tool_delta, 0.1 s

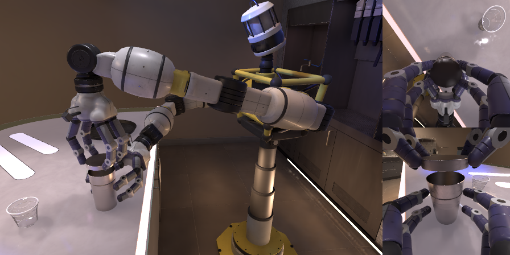R -316 521 785, -37 26 -89, -92 0 39, 98, tips 29 -62 234, 29 62 234, -29 62 234, -29 -61 234. L -321 395 774, 0 100 0, -92 0 39, 74, tips 31 49 234, 29 -51 234, -29 -52 234, -29 50 234. Camera 595, 0 34 94, 100 0 0

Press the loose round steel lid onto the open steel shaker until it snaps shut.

R499499505499500500501t500499500i500500500m500500500r500500500 L500500500500500500485t498476493i502536490m502537490r502465490
